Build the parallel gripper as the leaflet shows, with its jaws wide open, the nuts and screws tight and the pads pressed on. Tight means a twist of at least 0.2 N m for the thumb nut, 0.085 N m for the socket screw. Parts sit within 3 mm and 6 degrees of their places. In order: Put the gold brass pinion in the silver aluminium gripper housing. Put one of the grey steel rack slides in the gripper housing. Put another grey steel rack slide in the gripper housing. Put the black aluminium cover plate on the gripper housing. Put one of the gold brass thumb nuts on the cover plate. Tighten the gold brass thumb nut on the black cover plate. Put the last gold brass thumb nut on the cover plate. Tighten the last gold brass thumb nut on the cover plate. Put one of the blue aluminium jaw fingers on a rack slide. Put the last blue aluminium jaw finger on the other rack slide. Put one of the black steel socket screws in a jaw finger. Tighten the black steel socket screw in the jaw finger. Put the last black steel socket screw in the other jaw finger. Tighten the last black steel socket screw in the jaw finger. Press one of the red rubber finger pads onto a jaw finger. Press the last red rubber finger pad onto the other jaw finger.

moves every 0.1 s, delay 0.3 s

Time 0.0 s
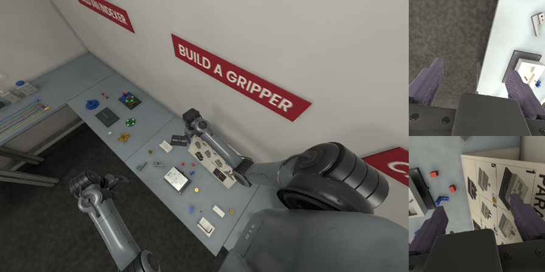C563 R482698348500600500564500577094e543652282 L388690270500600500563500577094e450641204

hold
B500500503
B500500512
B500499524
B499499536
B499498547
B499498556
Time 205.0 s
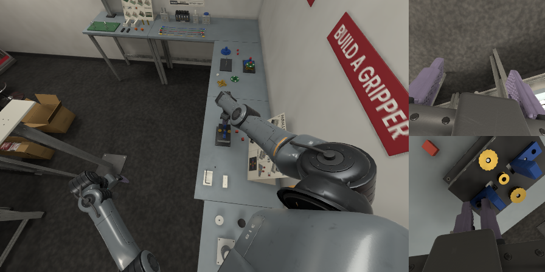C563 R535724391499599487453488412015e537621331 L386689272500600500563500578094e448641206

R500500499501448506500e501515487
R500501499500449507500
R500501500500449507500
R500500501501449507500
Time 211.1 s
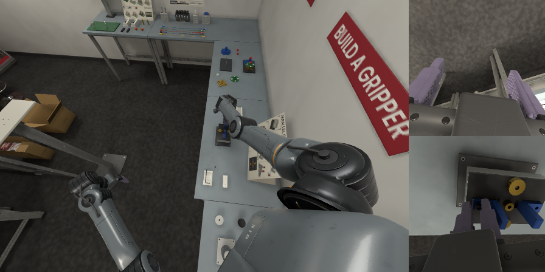C563 R535724391498599487542489410015e537630324 L386689272500600500563500578094e448641206

R500500500501444508500
R500500499501444507500
R500500500501445507500
R500501500501445508500
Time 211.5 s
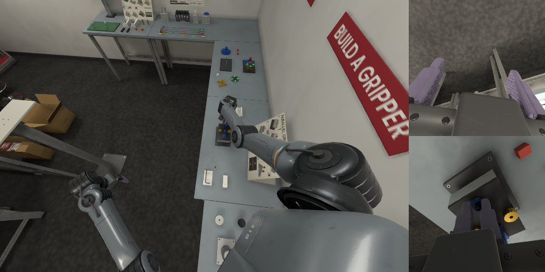C563 R535724391498599487599500484015e542636317 L386689272500600500563500578094e448641206

R500500501501445508500
R500500500501445507500
R500500500501445507500
R500500500501445508500
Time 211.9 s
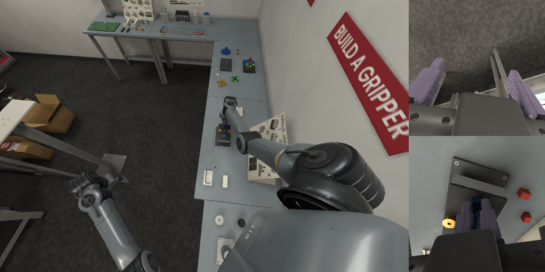C563 R535724391498599487577510563015e547640314 L386689272500600500563500578094e448641206

R500500500501445508500
R501500501501445508500
R500500500501444508500
R500499500501445508500
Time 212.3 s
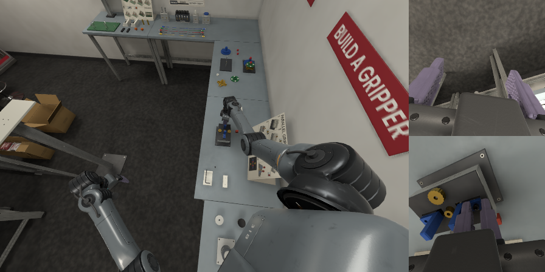C563 R535724391499599487502513599015e552640315 L386689272500600500563500578094e448641206

R500500499500445507500
R499500498501446507500
R499502498501454507500e506492510
R500505497500465505485
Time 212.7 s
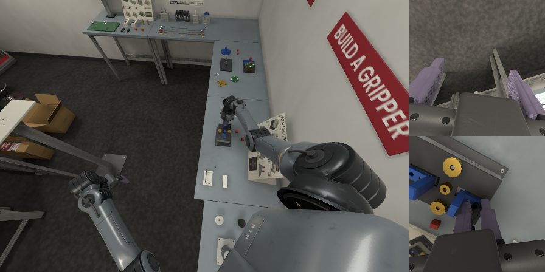C563 R536725391499599487425508566015e557636320 L386689272500600500563500578094e448641206

R500503499500481503500
R500500501500494501500
hold
hold
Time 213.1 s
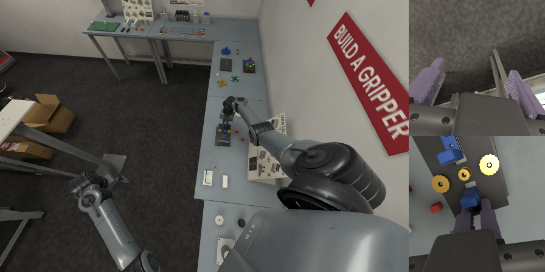C563 R535726390498599487402501518009e559633324 L386689272500600500563500578094e448641206

hold
R501499500500515498500
R501499501499531496500
R500499501499543495500e494511487
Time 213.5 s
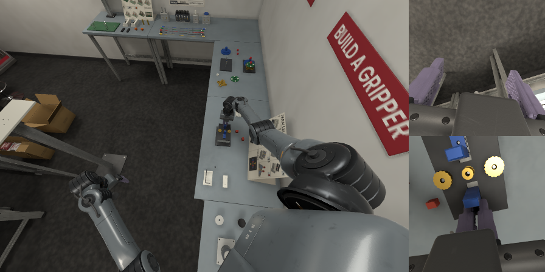C563 R535726390498599487402501520009e559632324 L386689272500600500563500578094e448641206

R501499501499552493500
R501500501499556492500
R501499501499556492500
R501499500499556492500
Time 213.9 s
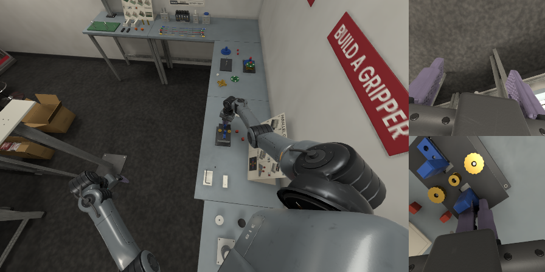C563 R535725390497599487431508572009e556637319 L386689272500600500563500578094e448641206

R500500500499556492500
R500500500498556492500
R500500500499556492500
R500500500503557493500
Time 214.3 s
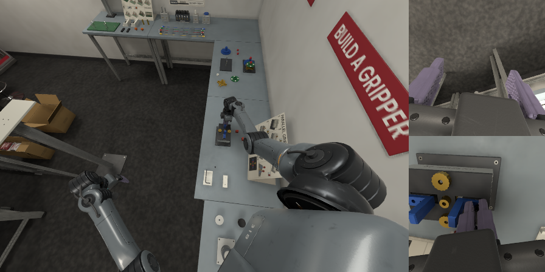C563 R535725391498599487511513599008e552640314 L386689272500600500563500578094e448641206

R499501500508555494500
R500501501509547495500e489509482
R501502501507537496500
R502502500505521497500
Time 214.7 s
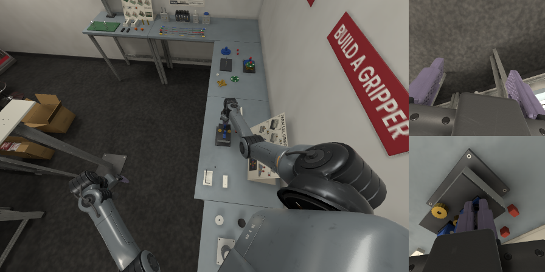C563 R535725390498600493582506557009e548643309 L386689272500600500563500578094e448641206

R502502500503507498500
hold
R500501500500499500500
hold
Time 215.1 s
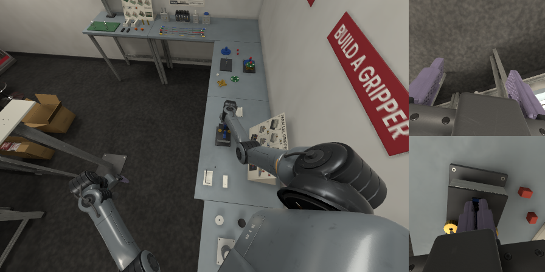C563 R535725390500600500597500524008e545645305 L386689272500600500563500578094e448641206

R500501500500501500500
R500501500500513500500
R500501500500527500500
R500501500500533500500
R500501500500532500500
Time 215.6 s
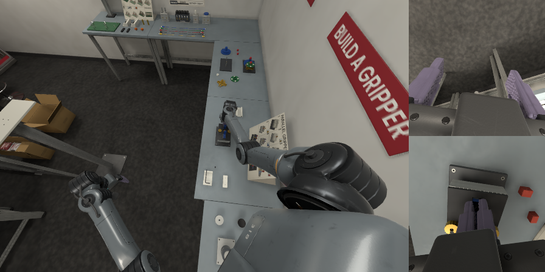C563 R535725390500600500599500511008e544644306 L386689272500600500563500578094e448641206

R500501499500520500500
R500501499500507500500
hold
hold
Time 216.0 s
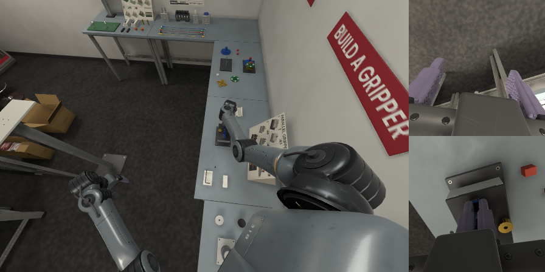C563 R535725390500600500597500475008e541643307 L386689272500600500563500578094e448641206

R500501499499500500510
R500501499500500500507
R500501499500500500500
hold
hold
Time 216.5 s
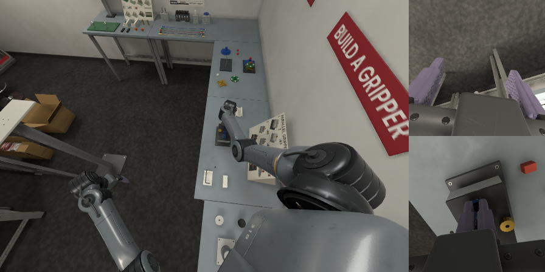C563 R535725390500600500596500474008e541643307 L386689272500600500563500578094e448641206

hold
R500493501
R500483501
R500474499500498500500
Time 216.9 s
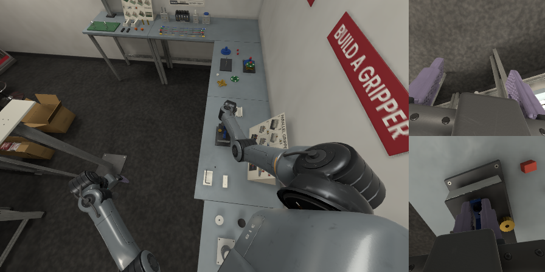C563 R535726390500600500596500474015e541642307 L386689272500600500563500578094e448641206

R499467495500495500500
R496470484500484500500
R491482468499467500500
R488494456499455500511
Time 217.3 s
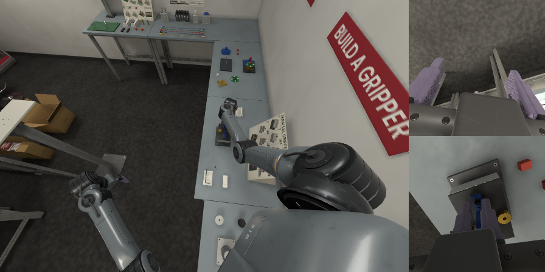C563 R535717390500600500597500476015e544645304 L386689272500600500563500578094e448641206

R488499453500451500500
R488502453500451500500
R488507454499451500500
R488514454499451500500
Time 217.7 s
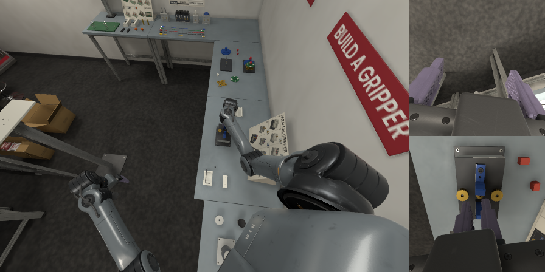C563 R531710375500600500596500527015e553652287 L386689272500600500563500578094e448641206

R487522454500451500500
R487528453500451500500
R488529454499452500500
R488529455499452500500
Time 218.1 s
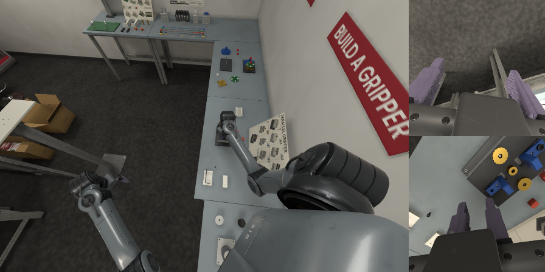C563 R526714355500600500552500586026e559655269 L386689272500600500563500578094e448641206

R488529455500452501500
R488529454500453501500
R488528455500453500500e523496490
R490524463500460500500e520496497
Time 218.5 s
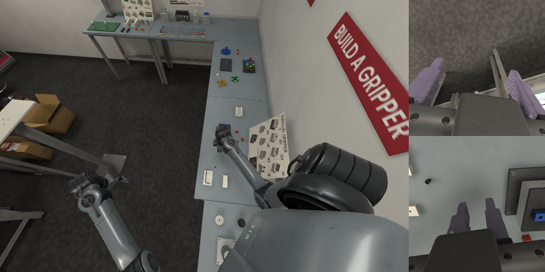C563 R521727335501600500479500598026e566654257 L386689272500600500563500578094e448641206

R493518472499471501500e516497502
R497510484499483501500e510499503
R498504494500493500500e503500501
Re500500499
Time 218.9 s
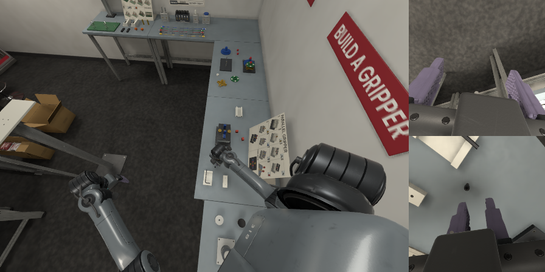C563 R516738317501600500424500566026e575653255 L386689272500600500563500578094e448640206

hold
hold
hold
hold
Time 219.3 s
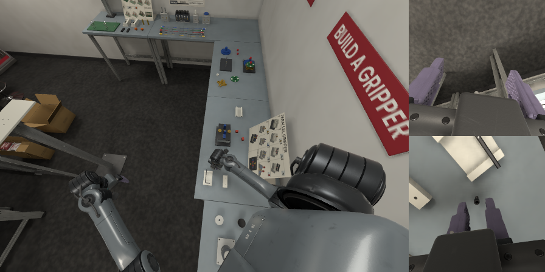C563 R515740314500600500418500557026e576653256 L386689272500600500563500578094e448641206

R501507501
R502515501
R501516501
R500513500
R501507500
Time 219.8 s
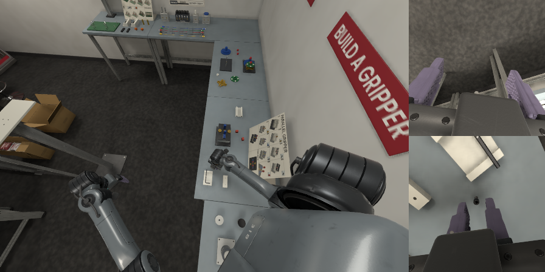C563 R516743314500600500418500557026e575653257 L386689272500600500563500578094e448641206

R501502500
hold
R500500500500500500473
hold
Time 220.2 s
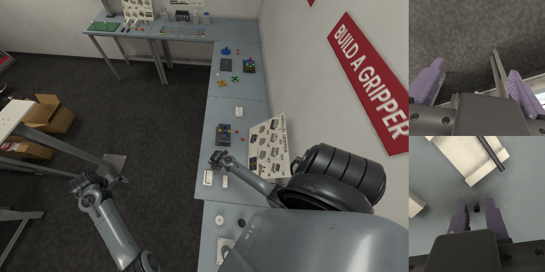C563 R516747314500600500418500557026e575653258 L386689272500600500563500578094e448641206

hold
hold
hold
hold
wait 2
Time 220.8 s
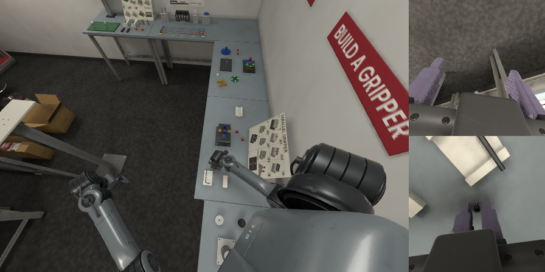C563 R516747314500600500418500557009e575653258 L386689272500600500563500578094e448641206

R502490506500503500500
R504480514500508500500
R508474526500516500500
R512471536500522500500
R514470542500526500500
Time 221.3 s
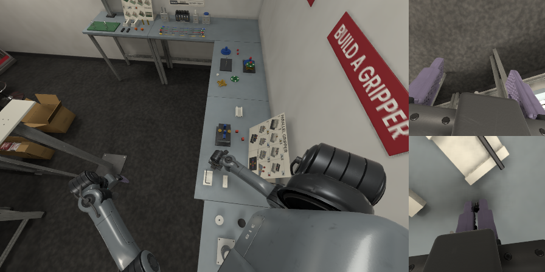C563 R517742317500600500421500562009e574653257 L386689272500600500563500578094e448641206

R515471544500527500500
R515472546500527500500
R515474546500528499500
R516474546500528499500
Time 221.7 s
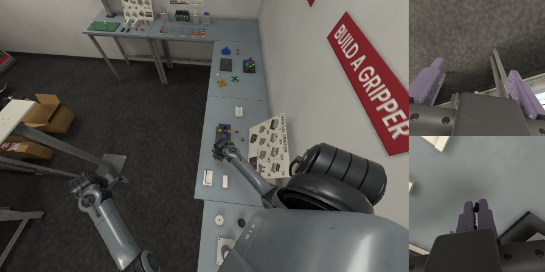C563 R522731332500600500445500584009e565654258 L386689272500600500563500578094e448641206

R516476546500528499500
R514485543500526500500
R512496536500521500500
R507508521500512500500
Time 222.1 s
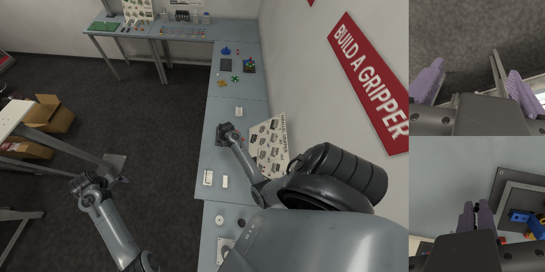C563 R529719353500600500485500599009e557655270 L386689272500600500563500578094e448641206

R502516507501504499500
R501512499
R500504499
hold
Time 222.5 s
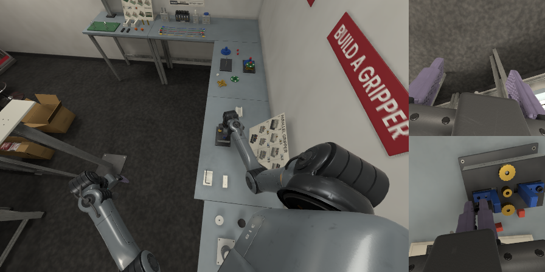C563 R533720365500600499511501599009e555654279 L386689272500600500563500578094e448641206

hold
hold
hold
R501502500
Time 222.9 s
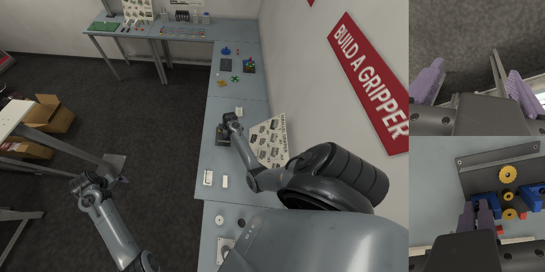C563 R533721365500600500511500599009e556654278 L386689272500600500563500578094e448641206

R501504500
R501503500
R500502500
R500503500
R500503500
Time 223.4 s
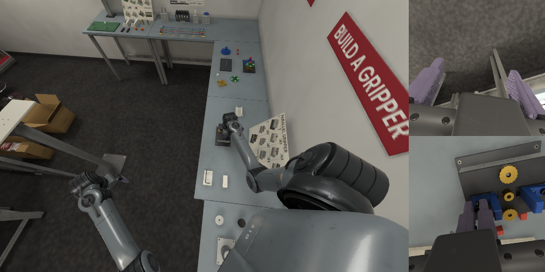C563 R533722365500600500511500599009e556654279 L386689272500600500563500578094e448641206

R500503500
R500503500
R500504500
R500504500
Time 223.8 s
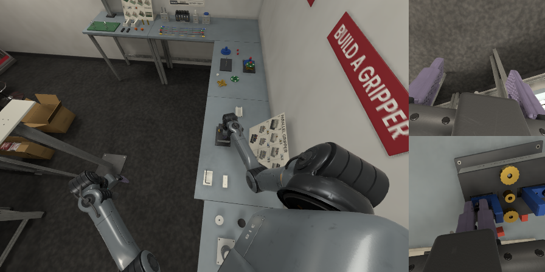C563 R533724365500600500511500599009e556654279 L386689272500600500563500578094e448641206

hold
hold
R501501500506502500500
R501501500511505499500
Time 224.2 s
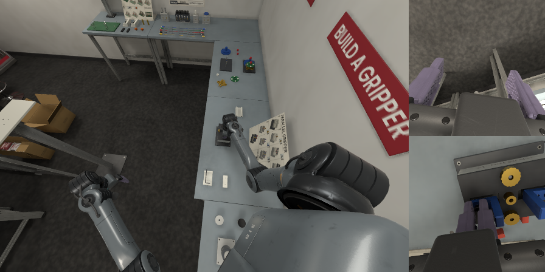C563 R533725365500600500511500599009e555654279 L386689272500600500563500578094e448641206

R500501499509514500500
R500501500505525502500
R500501500503538504500e487500495
R500501500501549506500
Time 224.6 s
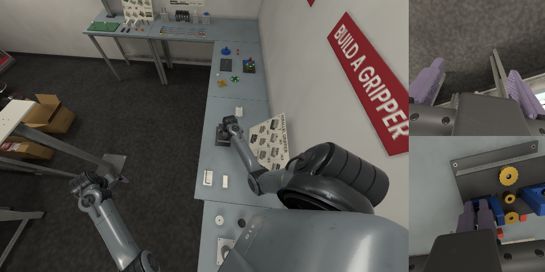C563 R533725365501599510517490598009e559655274 L386689272500600500563500578094e448641206

R500500500501554507500
R500500499501554507500
R500500499501553507500
R500500500500553507500
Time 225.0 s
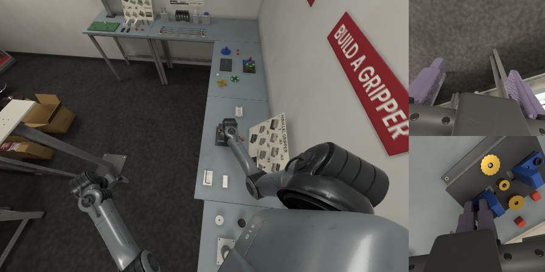C563 R533725365501599513578491561009e552655273 L386689272500600500563500578094e448641206

R500500500500553507500
R500500500500553507500
R500500500501553507500
R500500501501553507500
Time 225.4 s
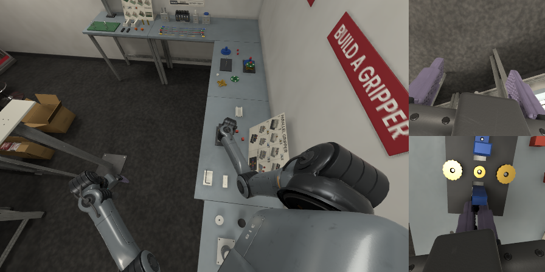C563 R533725365501599513600500494009e540653275 L386689272500600500563500578094e448641206

R499500501500553507500
R499500501500553507500
R500499500501552507500
R500499500501552507500
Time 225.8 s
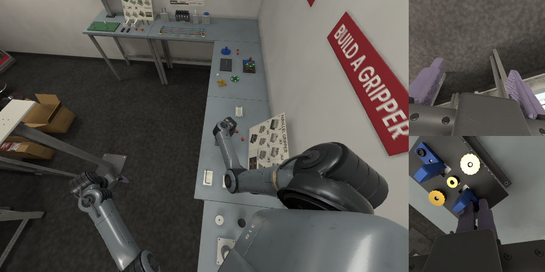C563 R533725365501599513564509423009e526648279 L386689272500600500563500578094e448641206

R500500501501553507500
R500500501501553506500
R501499501501553506500
R501499500501552507500
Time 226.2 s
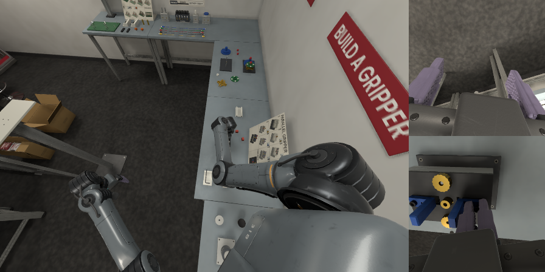C563 R533725365501599512477512403008e514641284 L386689272500600500563500578094e448641206

R500499501501544506500
R500499501501534504510
R500499500500519502506
hold
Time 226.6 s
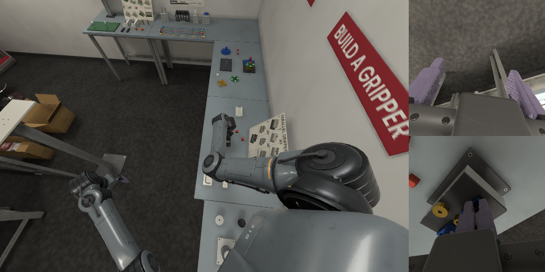C563 R533725365501599513420508440008e507633289 L386689272500600500563500578094e448641206

hold
hold
hold
R500500500500497500500
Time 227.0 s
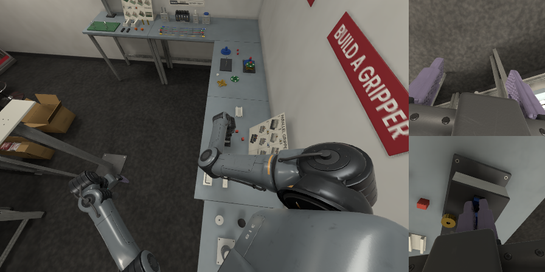C563 R533725365501599512408506461015e505632290 L386689272500600500563500578094e448641206

R500497498500486498500
R500494496500472496500
R500496497500458495500
R500499499499448493500
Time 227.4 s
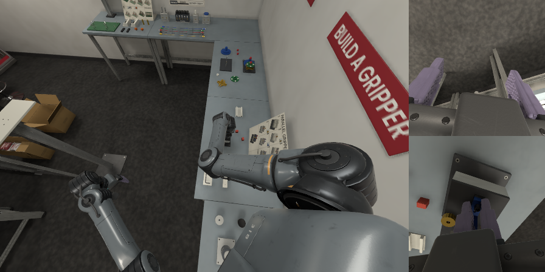C563 R533725365501599512410506457015e505632289 L386689272500600500563500578094e448641206

R501500500499445492500
R500500500499445493500
R500500499499444493500e526519487
R500500500499444493500
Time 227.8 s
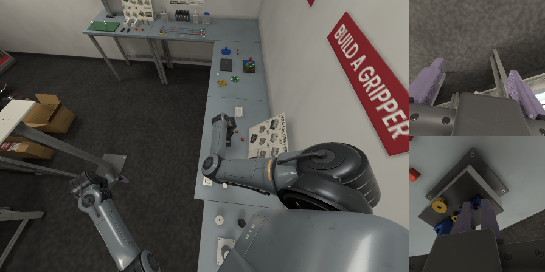C563 R533723364502599513467513406015e512639284 L386689272500600500563500578094e448641206

R500501500499445493500
R500500500499445494500
R500500500499444494500
R501500500500444493500
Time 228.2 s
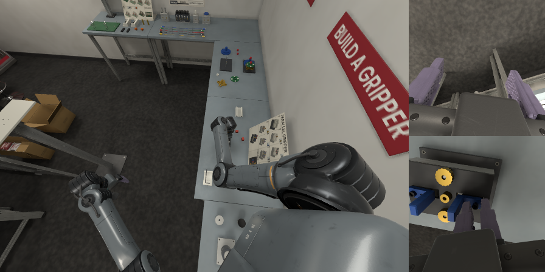C563 R533723364502599513550510414015e524646279 L386689272500600500563500578094e448641206

R500500500500445493500
R500500500499445493500
R500500500499445493500
R500500500499445494500
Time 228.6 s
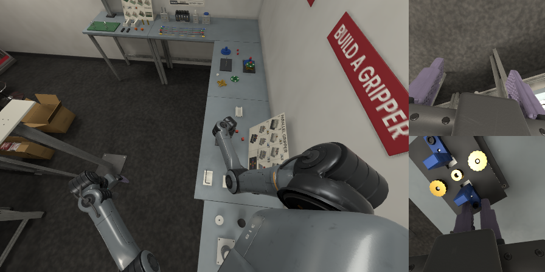C563 R533723364502599513596502472015e538652275 L386689272500600500563500578094e448641206

R500500500499445494500
R500499501500444493500
R500500501500445493500
R500500500499445494500
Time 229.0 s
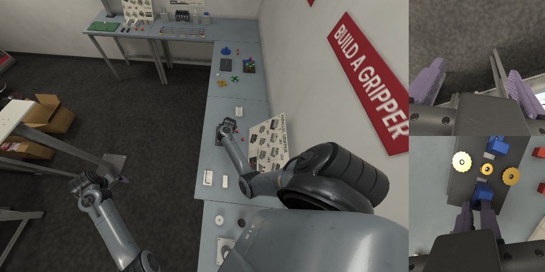C563 R533723364502599512584492554015e551655273 L386689272500600500563500578094e448641206

R500500501499445494500
R500500501499445494500
R500500501500445493500
R500500502500446493500
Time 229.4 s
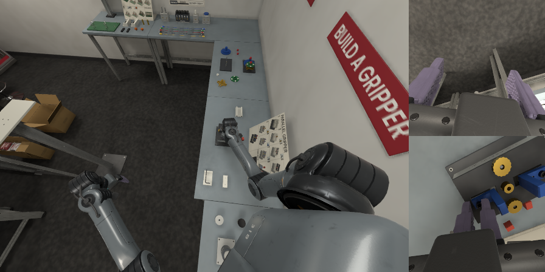C563 R533723364502599513514487598015e560655272 L386689272500600500563500578094e448641206

R501503502499454495500
R500506503499465496485e504499507
R499505501499481498500e501499504
R499501500500494500500
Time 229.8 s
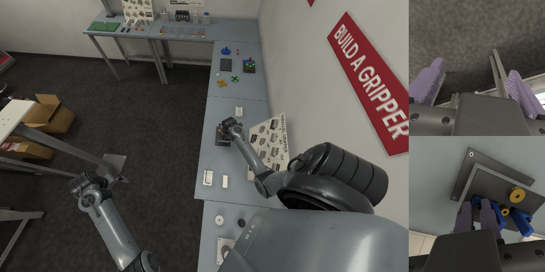C563 R533724365502599513430492571014e566654276 L386689272500600500563500578094e448641206

hold
R501500500
hold
hold
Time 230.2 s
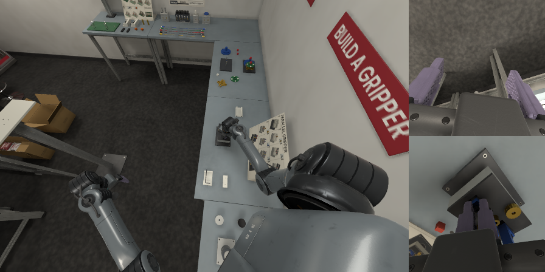C563 R533725365501599513419493558009e566654277 L386689272500600500563500578094e448641206

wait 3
R501500500
hold
hold
R501500500500514502500
R502500500500530504500
R501500500500543505500
R501501500501551506500
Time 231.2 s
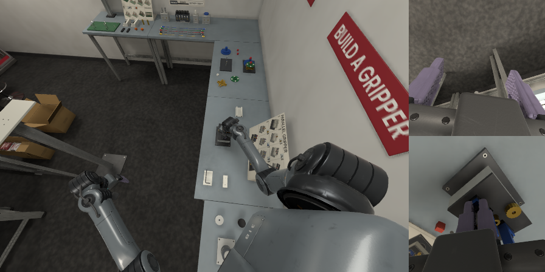C563 R533725365501599513421493560008e566654276 L386689272500600500563500578094e448641206

R501501500501555507500
R501501500501556507500
R501501500501556507500
R501501500501555507500e479500499
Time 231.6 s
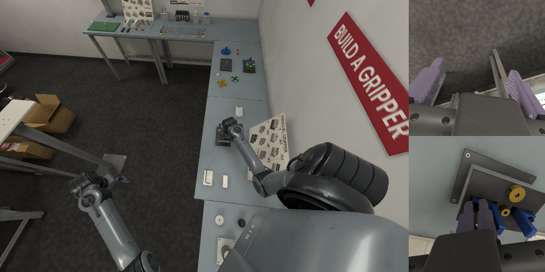C563 R533725365501599513489488599008e560655274 L386689272500600500563500578094e448641206

R501501500501555507500
R501500500501555506500
R502500500501555506500
R502500500501555507500e470494506
